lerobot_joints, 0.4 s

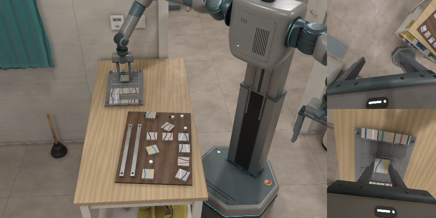R joints 43 91 -94 85 -82 39 -56, 293 -739 52, 0 0 -100, -71 70 0, 54. L joints 86 67 -61 100 93 -115 33, 539 487 477, 0 0 -100, 0 -100 0, 128. Torso joints 894. Base. Camera 1397 626 1262, -56 -52 -65, -68 73 0
{"right_j1.pos": 42.7, "right_j2.pos": 91.3, "right_j3.pos": -94.2, "right_j4.pos": 85.0, "right_j5.pos": -82.3, "right_j6.pos": 38.7, "right_j7.pos": -55.5, "right_grip.pos": 42, "left_j1.pos": 85.9, "left_j2.pos": 67.3, "left_j3.pos": -60.8, "left_j4.pos": 99.7, "left_j5.pos": 92.9, "left_j6.pos": -115.2, "left_j7.pos": 32.6, "left_grip.pos": 100, "t1.pos": 894.2, "forward.pos": 0.0, "left.pos": 0.0, "turn_left.pos": 0.0}

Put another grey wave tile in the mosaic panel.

{"right_j1.pos": 42.8, "right_j2.pos": 91.3, "right_j3.pos": -94.1, "right_j4.pos": 85.4, "right_j5.pos": -82.9, "right_j6.pos": 38.9, "right_j7.pos": -54.8, "right_grip.pos": 36, "left_j1.pos": 85.9, "left_j2.pos": 67.3, "left_j3.pos": -60.9, "left_j4.pos": 99.7, "left_j5.pos": 92.9, "left_j6.pos": -115.2, "left_j7.pos": 32.6, "left_grip.pos": 100, "t1.pos": 894.2, "forward.pos": 0.0, "left.pos": -0.1, "turn_left.pos": 0.0}
